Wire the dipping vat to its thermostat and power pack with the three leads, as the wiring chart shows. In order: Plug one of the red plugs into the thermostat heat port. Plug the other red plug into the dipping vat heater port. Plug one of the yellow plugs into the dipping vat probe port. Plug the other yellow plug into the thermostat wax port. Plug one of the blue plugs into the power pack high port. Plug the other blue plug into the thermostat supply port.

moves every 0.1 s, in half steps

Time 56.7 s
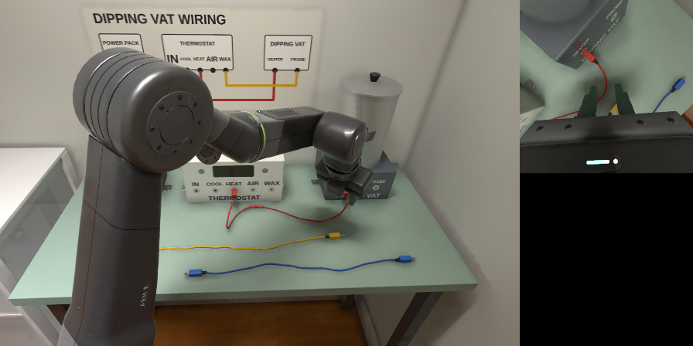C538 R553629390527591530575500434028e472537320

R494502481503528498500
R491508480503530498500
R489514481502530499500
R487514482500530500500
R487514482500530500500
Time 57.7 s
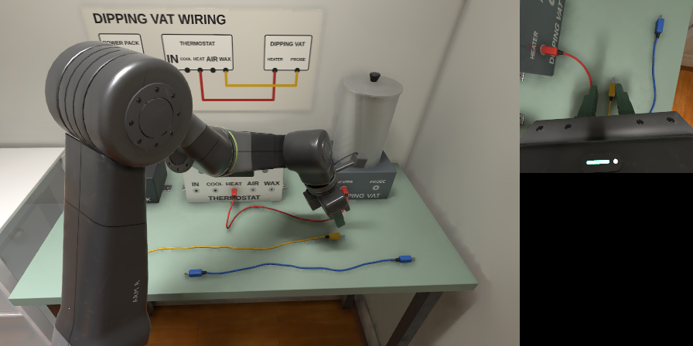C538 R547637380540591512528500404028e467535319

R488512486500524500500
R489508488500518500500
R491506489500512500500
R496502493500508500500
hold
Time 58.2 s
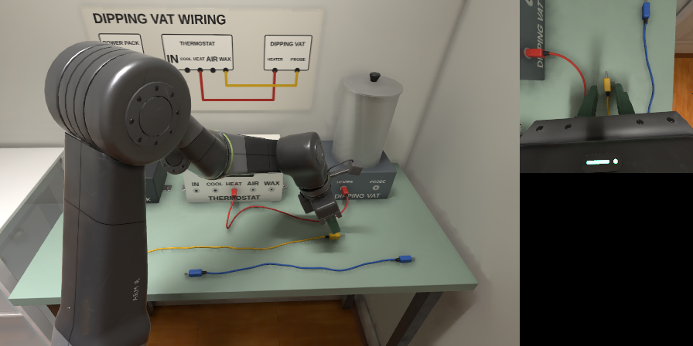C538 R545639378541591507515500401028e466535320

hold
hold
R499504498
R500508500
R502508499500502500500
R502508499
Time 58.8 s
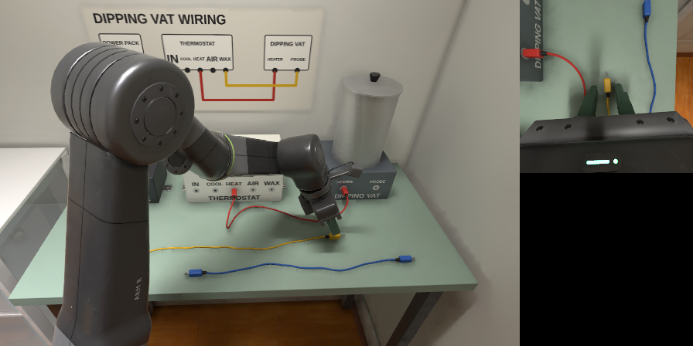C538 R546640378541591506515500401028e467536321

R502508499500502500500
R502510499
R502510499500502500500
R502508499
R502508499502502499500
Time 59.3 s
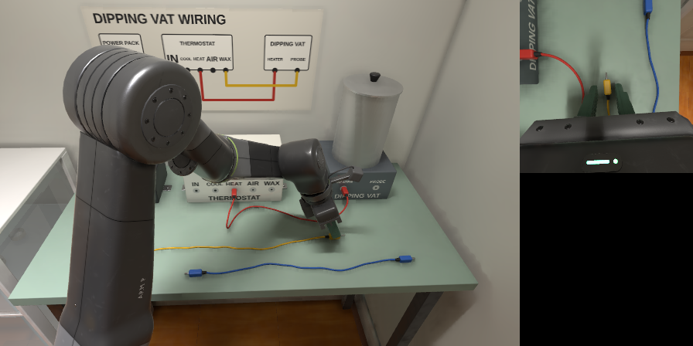C538 R547643378541591506513500401028e468537323

R502510499
R500512500
R500510500
R499510498
R498508497
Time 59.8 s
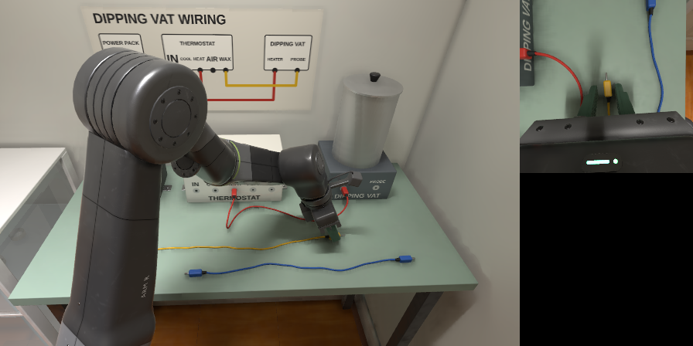C538 R547647378542591506513501401028e470538324

R498508497
R499508498
hold
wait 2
R499498498500500500472
hold
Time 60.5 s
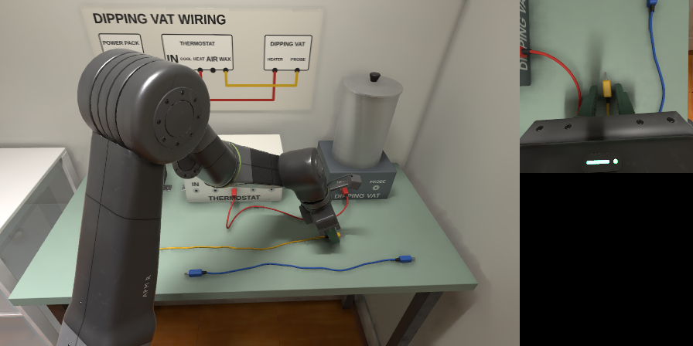C538 R547648378542591506513501401028e470538325

hold
hold
hold
hold
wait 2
R502490499
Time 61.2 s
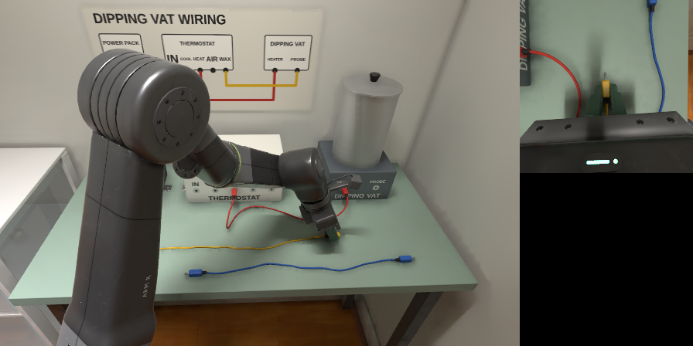C538 R547648378542591506513501401012e470538325

R504478500
R506468499
R511464499
R522470502500490500500
R533482506499478498500
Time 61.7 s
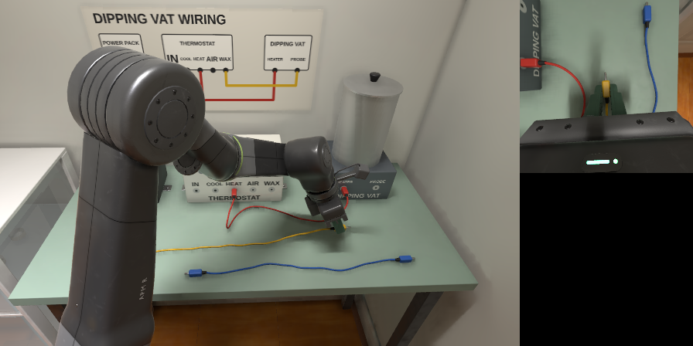C538 R550641379541591507516501401012e470537322

R542488509499472498500
R543490508500470500500
R542490509500470500500
R542490509502470499500
R542488509502470499500
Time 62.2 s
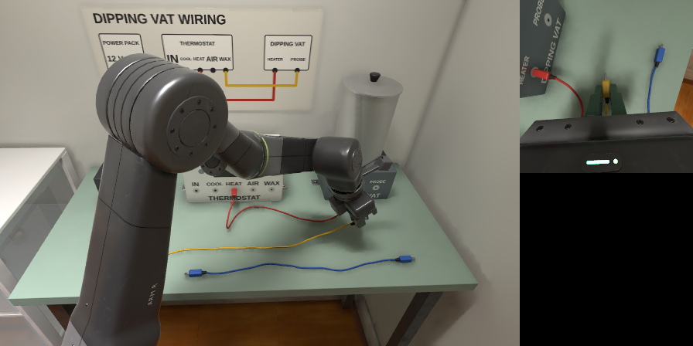C538 R562639381538591518542500409012e476539322

R540486510500470500500
R538488511500470500500
R535492513500470500500
R526494513500470500500
R515496514500470500500
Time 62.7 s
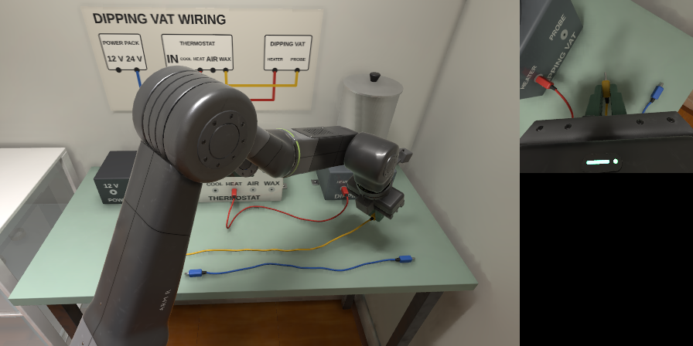C538 R572636385531591528566501425012e483543323

R511500515500470500500
R511500515502470499500
R510500513502470499500
R510500513500470500500
R510498513500470500500
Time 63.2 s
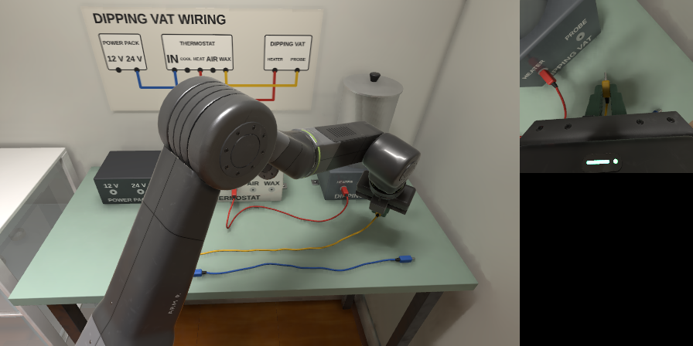C538 R575637389522591536585501447012e489546325

R510500513500470500500
R510500513500470500500
R510500513500472500500
R508500514500472500500
R507502512502470499500
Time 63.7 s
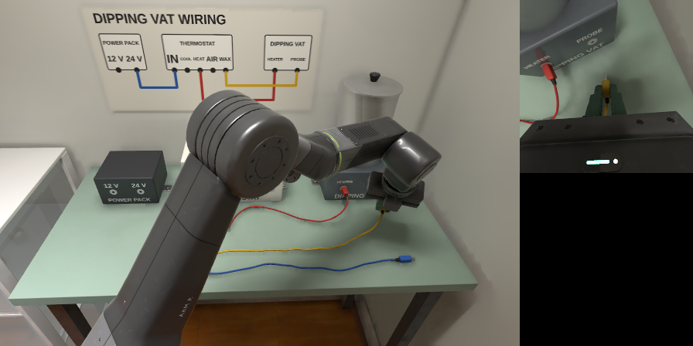C538 R579637393511591540596501473012e495551327

R508502514502470499500
R505500518500470500500
R501502527500472500500
R499504531500476500500
R499502526500482500500
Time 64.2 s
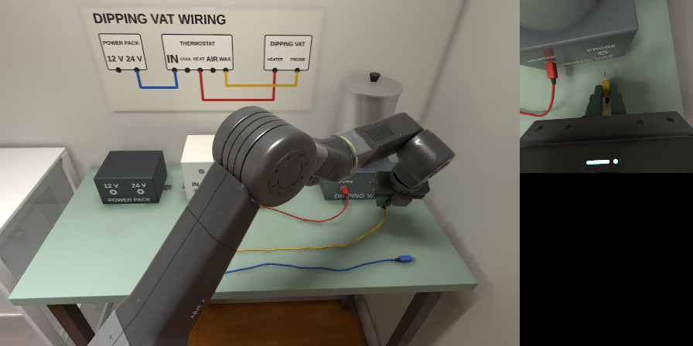C538 R580639399500591542600501499012e502558331

R499500519502488499500
R499498510502494499500
hold
hold
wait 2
R498498501
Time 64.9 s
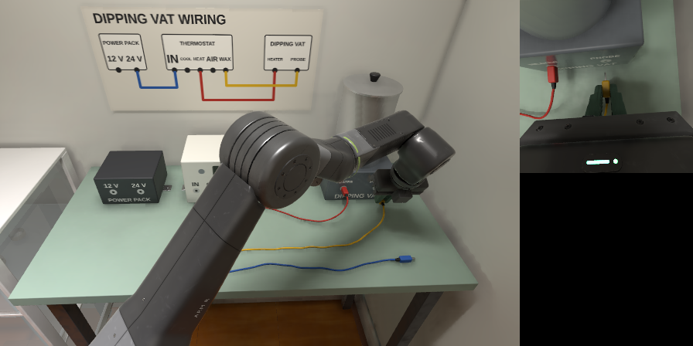C538 R580639402497590543600500505012e503560333

R498498505
R498498508
R499496510
R499496510
R499498510
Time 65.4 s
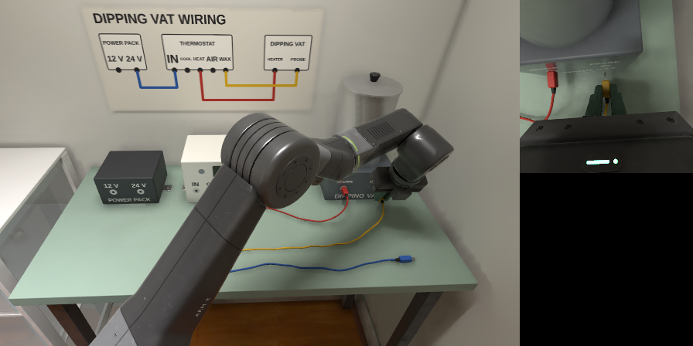C538 R581639404497590542600501505012e503561334

R500498509
R499496507
R497498506
R497498504
hold
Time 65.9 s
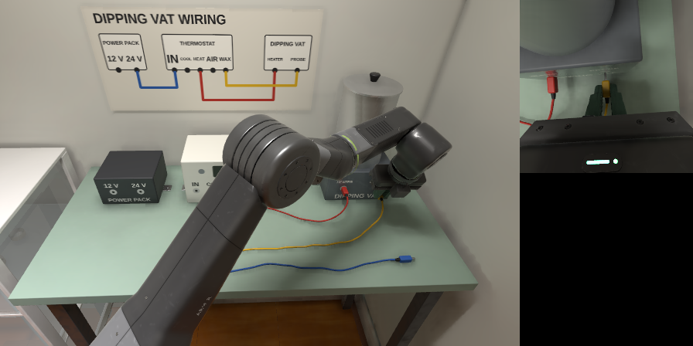C538 R581639406497590542600501505012e504562335

hold
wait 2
R497498502
hold
R499500503
R499498503
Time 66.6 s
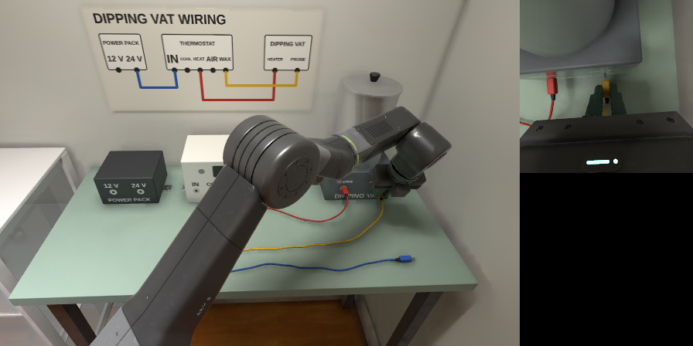C538 R581639406497590542600501505012e504563336

hold
R497498504
hold
R498500505
R497500499
R498500497
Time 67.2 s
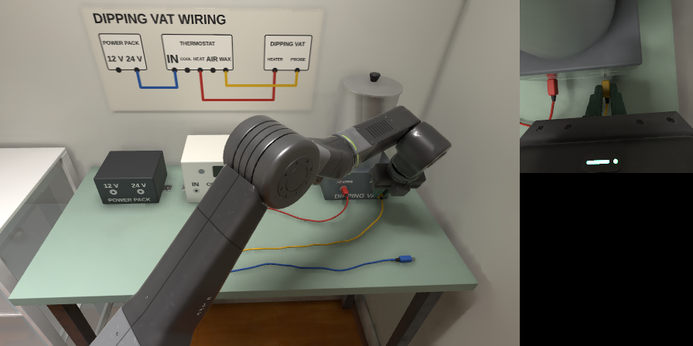C538 R581639407497590543600500505012e504563336

hold
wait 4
R498500501497498499500
R499500503
R498500505500500500500
R498500505
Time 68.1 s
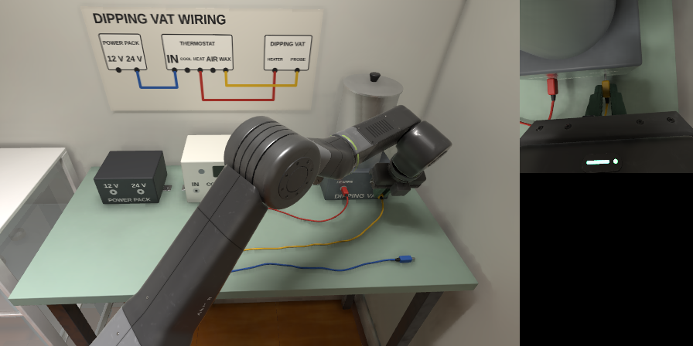C538 R581639407497591542600501506012e504563336

R498500505
R497500506
R498500508
R499500507
R499500507
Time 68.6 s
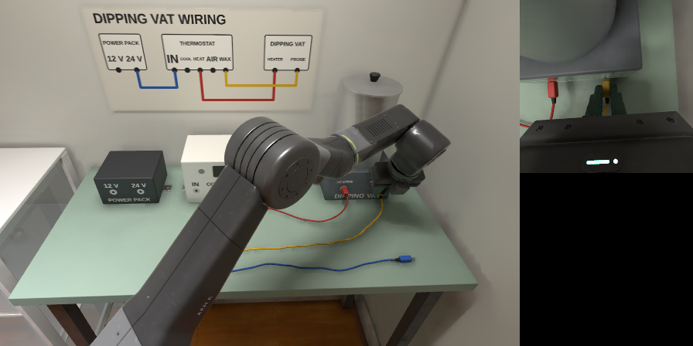C538 R581638408497591542600501506012e504564337

R499500507
R500500509
R499500510
R499500510
R497500511
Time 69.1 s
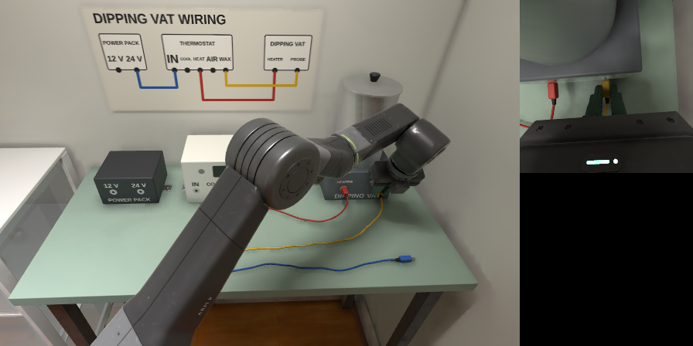C538 R581638409497591541600501506012e505565337

R498502513
R498502513
R500502512
R499502510
R498498501500500500500
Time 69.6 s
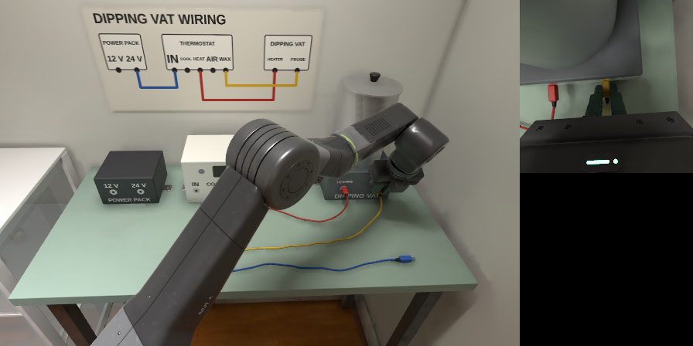C538 R581638410497591542600501506012e505565338

R498500501
hold
hold
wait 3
R498502501501500497500
hold
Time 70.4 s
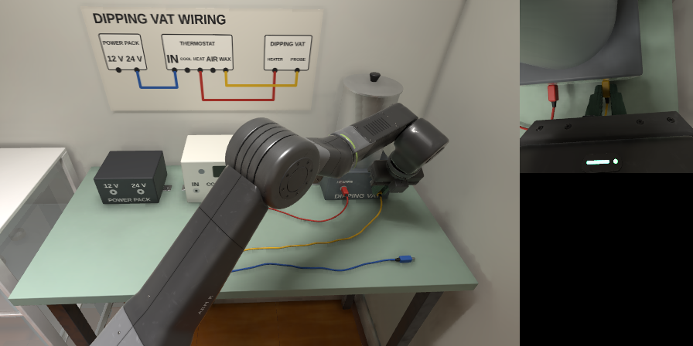C538 R581638410497591542600500506012e504565338

hold
hold
R499502498
hold
hold
R496500497
hold
hold
R498500497
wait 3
R497500495
hold
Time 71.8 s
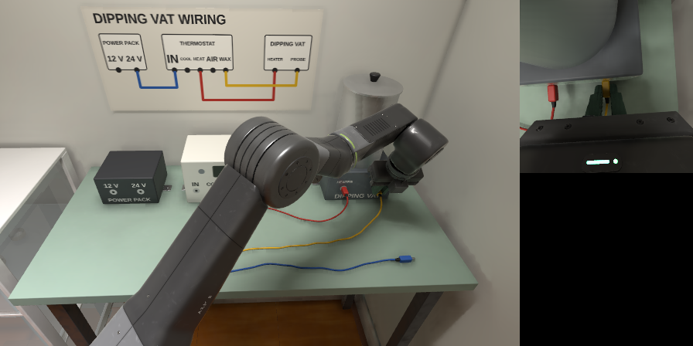C538 R581639410498590542600500506012e504564337

hold
R497498499500500500500
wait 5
R499498498498500501516
hold
hold
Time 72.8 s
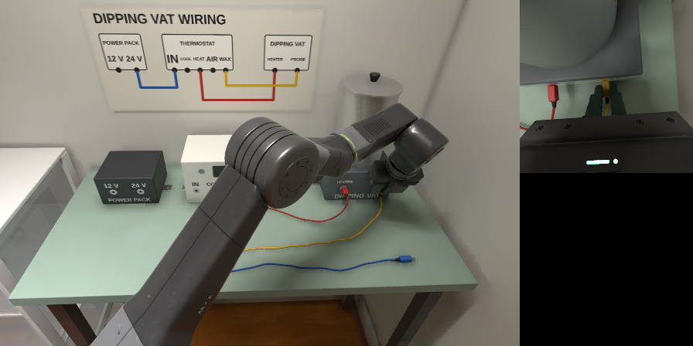C538 R581639410497591542600501505012e504564337

hold
hold
hold
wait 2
R496488493
R498474488
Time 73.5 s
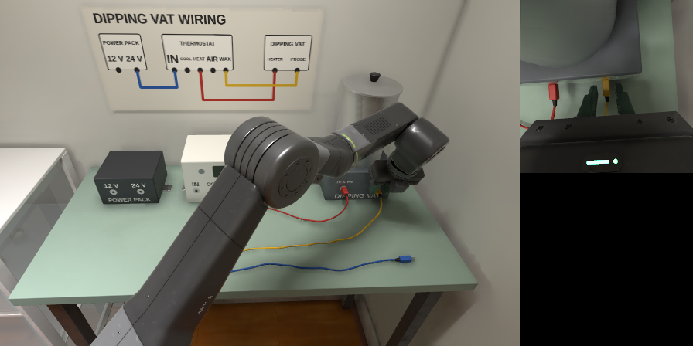C538 R581637409497591542600501505028e504564337

R498460480
R495454475
R472464470500492500500
R448480469500484500500
R438486468500482500500
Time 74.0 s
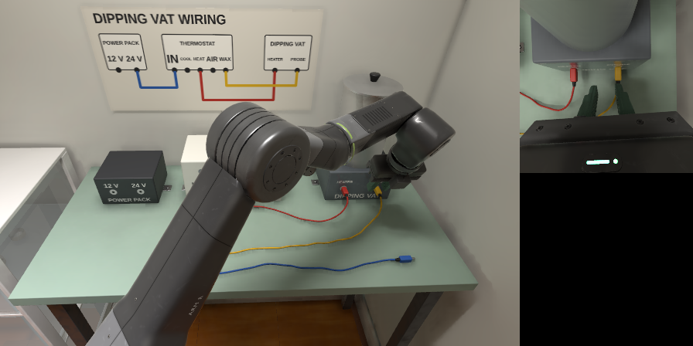C538 R574629401494591542599500513028e499556331

R436486467500480500500
R435484466500480500500
R435484466500480500500
R436484465500480500500
R437486466498480501500
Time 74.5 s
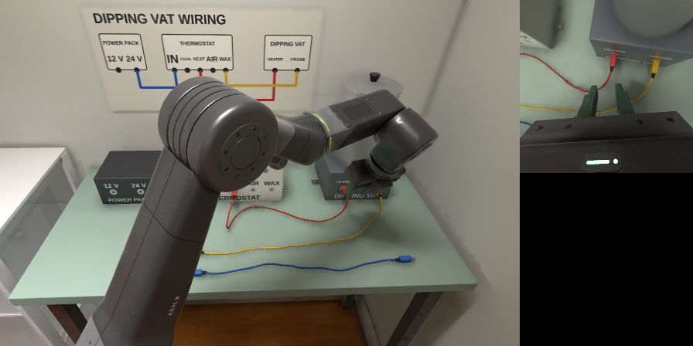C538 R557625392487590541595500531028e489545323

R436490467498476501500
R432494469500474500500
R431496475500472500500
R428500479498470501500
R430504478498470501500
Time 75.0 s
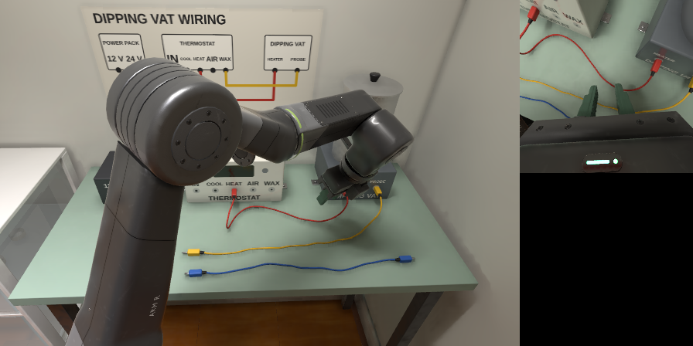C538 R538625385477591535584500555028e479538318

R431504475500472500500
R431502475500472500500
R431502475500470500500
R431502475500470500500
R429502476500470500500
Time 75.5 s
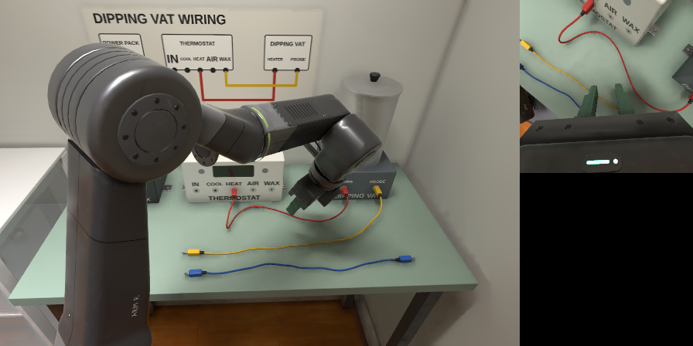C538 R520626379469591528566500575028e470534313

R427504477498470501500
R427504477498470501500
R430504478500472500500
R432502477501472502500
R432500477501470502500
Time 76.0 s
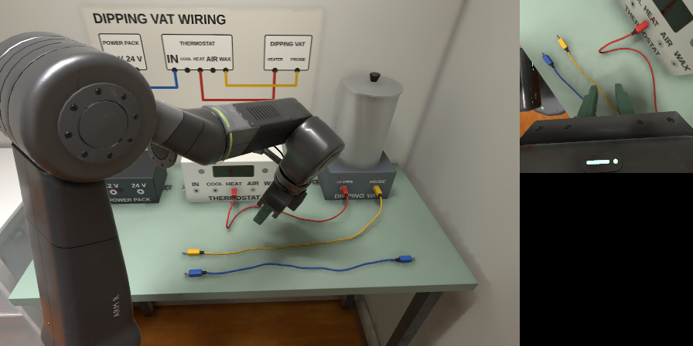C538 R502627373462591519545500589028e462531308

R428500478500470500500
R428502479500470500500
R428504479498472501500
R431506479498474501500
R435512482500476500500
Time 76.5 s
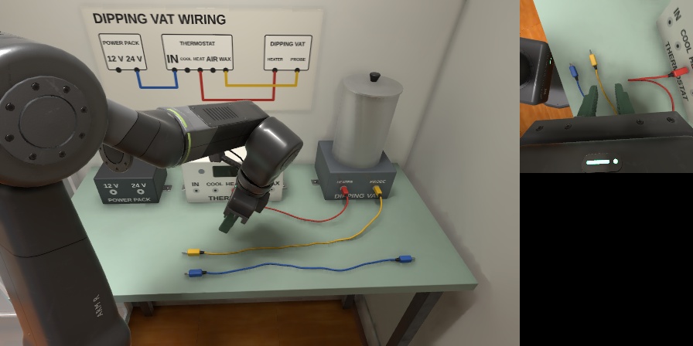C538 R481629367458591507517501599028e453528303

R438524484500480500500
R441536485500484500500
R449536487501488502500
R456530488501488502500
R467522491500490500500
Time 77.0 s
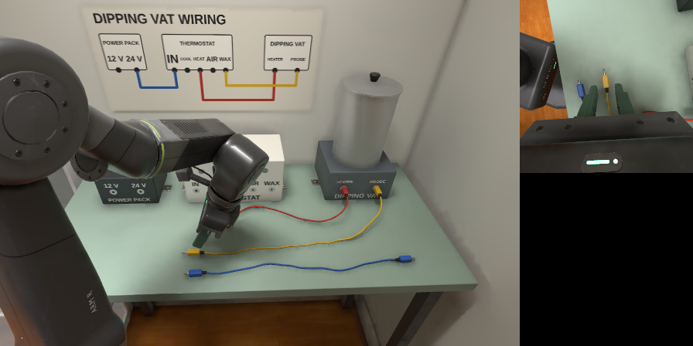C538 R468637364458591501504500600028e450528302

R476512495500494500500
R487504498
hold
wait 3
R502500499
hold
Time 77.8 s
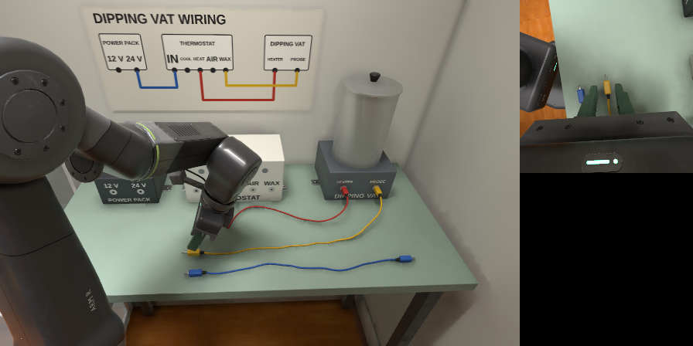C538 R465639364457591500501500600028e449528302

R502500499
hold
R500500500
hold
R499502498
R499506498500498500500
R497510499
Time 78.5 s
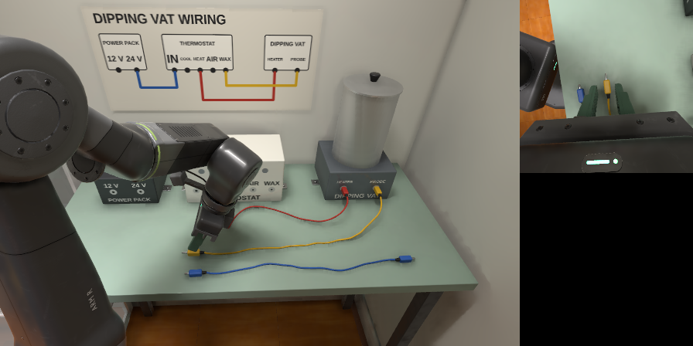C538 R465639364457591500501500600028e450528303

R497510499500496500500
R498510497
R498510497500498500500
R499510498500498500500
R499510498500496500500
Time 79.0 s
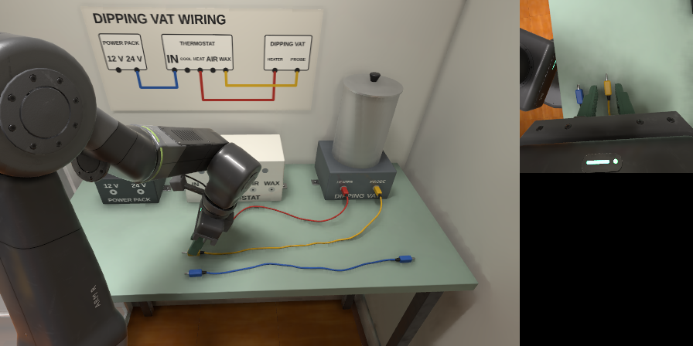C538 R465642363457590499498500600028e450528305

R499510498
R500510500
R498510501502498499500
R498510501
R497510499
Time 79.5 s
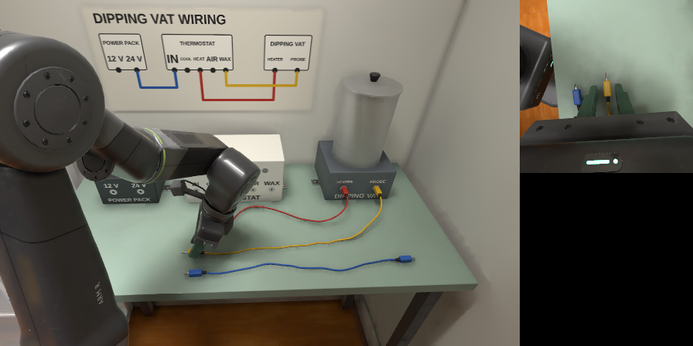C538 R464645364458591498496500600028e451529307

R499510498
R499510498
R499510498
R499508498
hold
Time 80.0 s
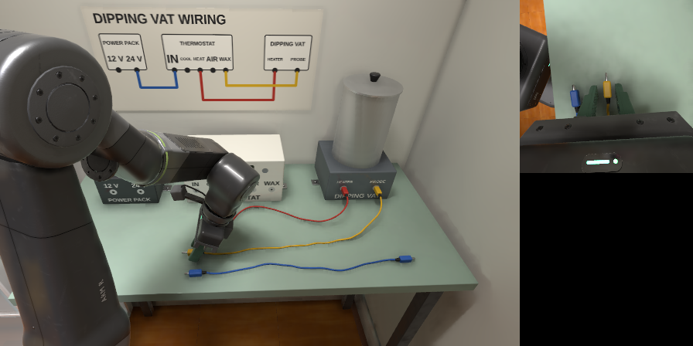C538 R464648363458591498496500600028e452529309

hold
hold
R499500498500500500472
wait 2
R500498500
hold
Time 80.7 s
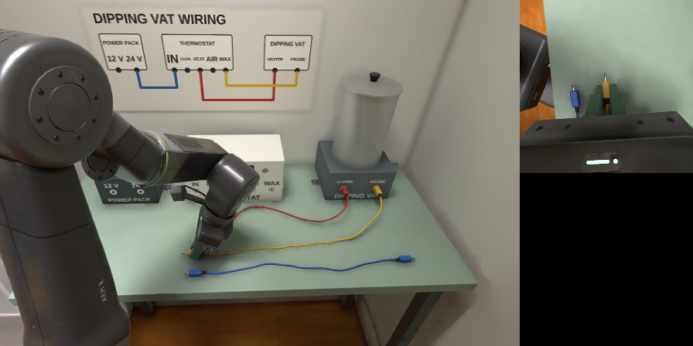C538 R464648363458591498496500600012e452529309

hold
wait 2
R500492500500502500500
R501482502500504500500
R502470503500508500500
R504464503500510500500
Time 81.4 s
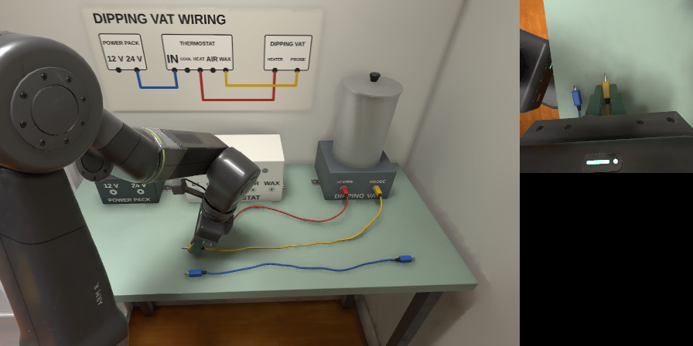C538 R465644364458591500500500600012e451529307

R507466505500514500500
R510470510500520500500
R514478513500524500500
R517482513500528500500
R518484515500530500500
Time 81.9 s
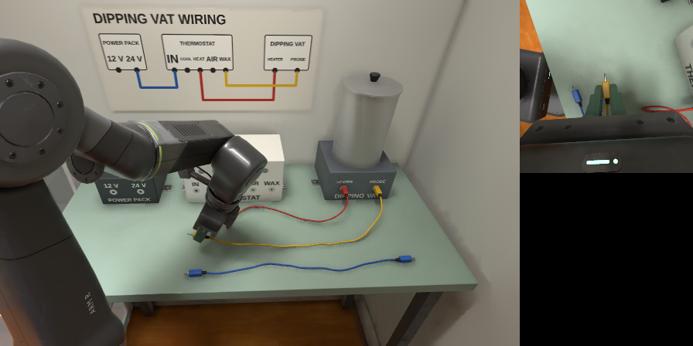C538 R468637367459591508519500598012e449528301

R518484515500530500500
R515486514500528500500
R514488513500528500500
R516488512500530500500
R518486511500530500500
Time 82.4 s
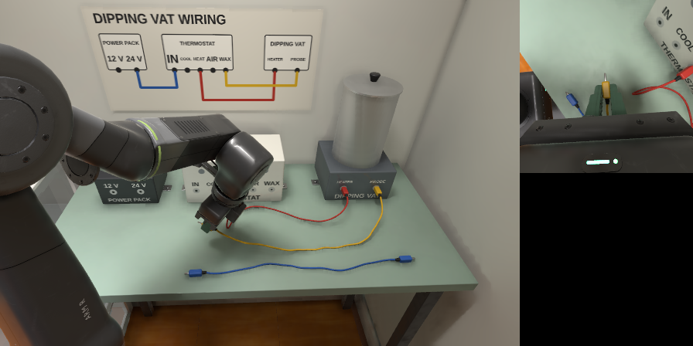C538 R473633371463591520548501588012e449527298

R519486513500528500500
R517486513500528500500
R520488514500530500500
R525492516502530499500
R531496519502528499500
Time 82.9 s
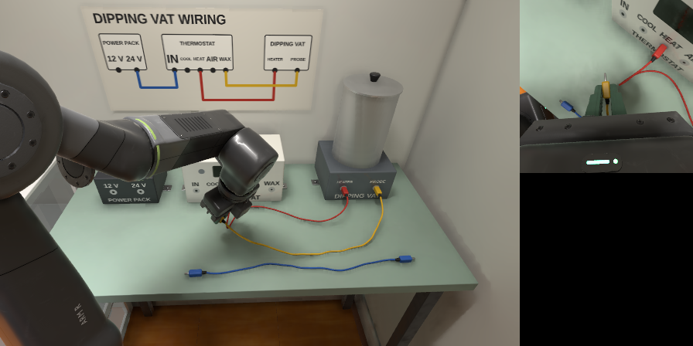C538 R479631375470591530570500571012e448527296

R538500522500528500500
R540504521500530500500
R538504518500530500500
R539502517499530498500
R540500519499528498500
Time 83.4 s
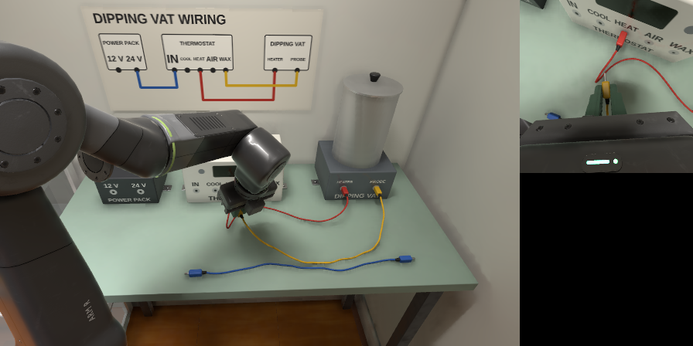C538 R490631381479591536587501549012e451527300

R540502519502528499500
R539504520502530499500
R538504518500530500500
R538504518500528500500
R539508520500526500500
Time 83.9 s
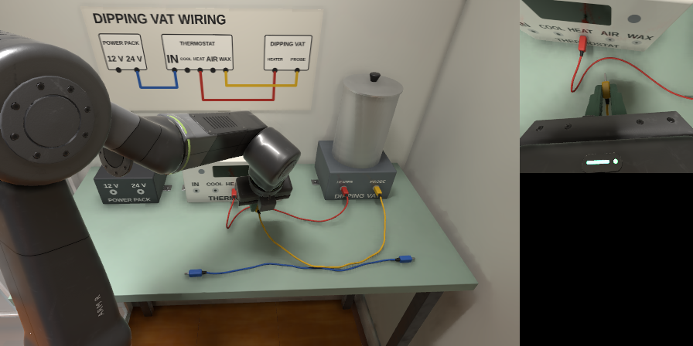C538 R501633386489591541597501524012e454528304

R536514523500524500500
R535520526501522497500
R532524528501518497500
R526520529500514500500
R518514529500510500500
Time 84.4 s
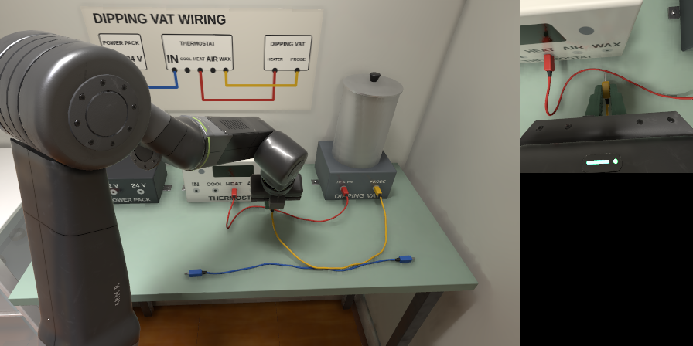C538 R509638393496591542600501507012e459531312

R511508524
R503506517
R498502508
hold
hold
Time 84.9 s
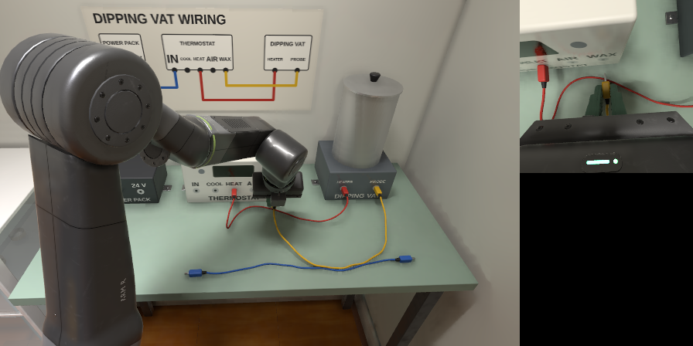C538 R510639397498591542600500506012e461532316

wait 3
R498498501
R500498504
R499496507
R498496508
R498496508
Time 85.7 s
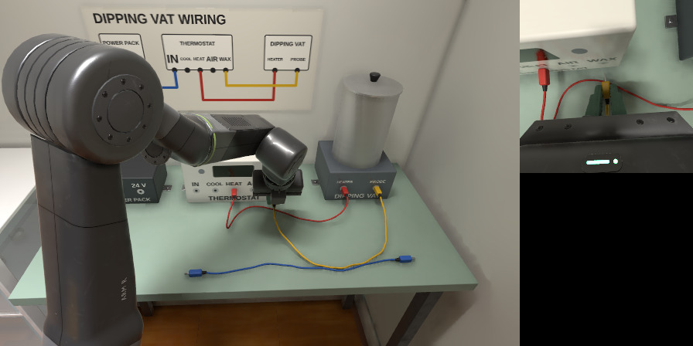C538 R510639399498591542600500506012e461533317

R498496508
R498496508
R495498507
R497498506
R498498505
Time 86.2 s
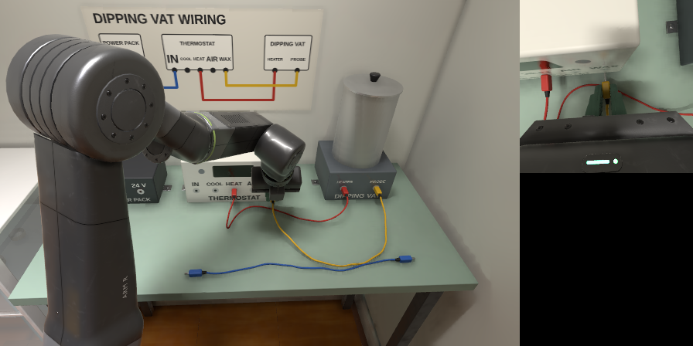C538 R510638401498591542600500506012e461533318

hold
hold
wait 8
R498498501
hold
R499498503
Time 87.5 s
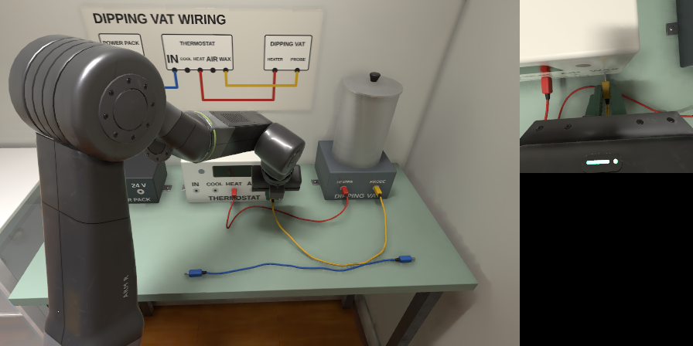C538 R510638402498591542600500506012e461533318

R499498503
R497500502
R497500502
R497498504
hold
